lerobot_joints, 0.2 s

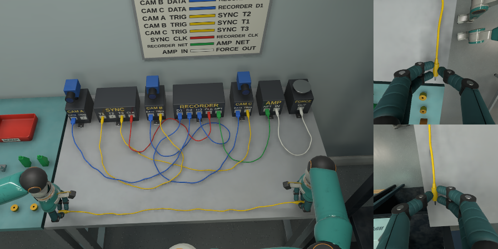R joints 101 135 -99 94 112 -71 -11, 273 -665 838, 1 0 -100, 98 -20 1, 6, tips 0 -13 145, 12 9 146, -12 9 146. L joints 99 63 -58 125 92 -98 75, 415 133 836, 0 0 -100, -99 17 0, 6, tips 0 12 145, 12 -11 146, -12 -11 146. Torso joints 351. Base. Camera -87 -229 1913, 57 -10 -81, -21 -98 -3
{"right_j1.pos": 101.2, "right_j2.pos": 134.8, "right_j3.pos": -98.6, "right_j4.pos": 94.3, "right_j5.pos": 112.1, "right_j6.pos": -70.7, "right_j7.pos": -11.3, "right_grip.pos": 5, "right_thumb_x.pos": 0.0, "right_thumb_y.pos": -13.4, "right_thumb_z.pos": 145.0, "right_index_x.pos": 11.5, "right_index_y.pos": 9.4, "right_index_z.pos": 146.5, "right_middle_x.pos": -11.5, "right_middle_y.pos": 9.5, "right_middle_z.pos": 146.5, "left_j1.pos": 99.5, "left_j2.pos": 63.0, "left_j3.pos": -57.6, "left_j4.pos": 125.2, "left_j5.pos": 91.5, "left_j6.pos": -97.6, "left_j7.pos": 74.6, "left_grip.pos": 5, "left_thumb_x.pos": 0.0, "left_thumb_y.pos": 11.9, "left_thumb_z.pos": 145.3, "left_index_x.pos": 11.5, "left_index_y.pos": -10.9, "left_index_z.pos": 146.2, "left_middle_x.pos": -11.5, "left_middle_y.pos": -11.3, "left_middle_z.pos": 146.0, "t1.pos": 350.8, "forward.pos": 0.0, "left.pos": 0.0, "turn_left.pos": 0.0}

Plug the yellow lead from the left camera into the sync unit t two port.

{"right_j1.pos": 100.8, "right_j2.pos": 135.3, "right_j3.pos": -94.3, "right_j4.pos": 97.0, "right_j5.pos": 111.6, "right_j6.pos": -73.7, "right_j7.pos": -10.2, "right_grip.pos": 0, "right_thumb_x.pos": 0.0, "right_thumb_y.pos": -4.1, "right_thumb_z.pos": 141.5, "right_index_x.pos": 11.5, "right_index_y.pos": 1.5, "right_index_z.pos": 143.4, "right_middle_x.pos": -11.5, "right_middle_y.pos": 1.5, "right_middle_z.pos": 143.4, "left_j1.pos": 101.1, "left_j2.pos": 63.1, "left_j3.pos": -56.5, "left_j4.pos": 124.1, "left_j5.pos": 93.5, "left_j6.pos": -98.9, "left_j7.pos": 71.6, "left_grip.pos": 0, "left_thumb_x.pos": 0.0, "left_thumb_y.pos": 2.9, "left_thumb_z.pos": 141.7, "left_index_x.pos": 11.5, "left_index_y.pos": -2.9, "left_index_z.pos": 143.2, "left_middle_x.pos": -11.5, "left_middle_y.pos": -5.0, "left_middle_z.pos": 143.6, "t1.pos": 350.8, "forward.pos": 0.0, "left.pos": 0.0, "turn_left.pos": 0.0}
